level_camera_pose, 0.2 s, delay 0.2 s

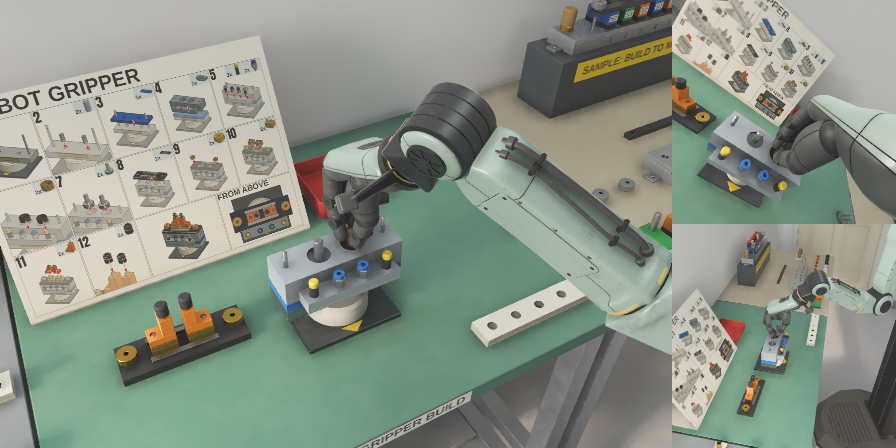R 17 542 611, -3 100 6, -47 -7 88, 1, tips 20 44 149, 31 64 150, 8 66 150, -14 49 75. Camera 1524, 0 66 75, 100 1 0
R504636403497600506453493588001t500500500i500500500m500500500r500500500

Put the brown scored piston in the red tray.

R504629404497600506453493588000t501507498i499496499m500497499r500501496
